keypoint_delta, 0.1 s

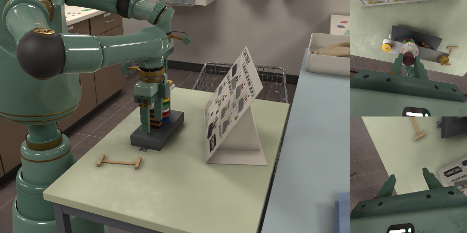R -59 459 905, 0 100 0, 35 0 94, 72. L -45 456 1242, 0 100 1, -35 0 -94, 29. Base. Camera 662, 0 44 90, 100 0 0

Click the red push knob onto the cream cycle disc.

R500500500500500501500500501 L500506496508501517494501481 B500500500
